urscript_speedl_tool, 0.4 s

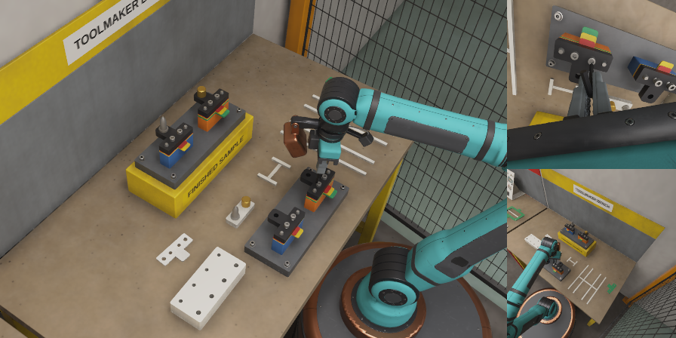R 241 1129 993, -2 100 2, -3 2 -100, 6. Camera 1292, 5 76 65, 100 -7 0

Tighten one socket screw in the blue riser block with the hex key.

speedl(in_tool([0.000, 0.000, 0.001, -0.01, 0.00, -0.21]), a=5)
rq_move(255)
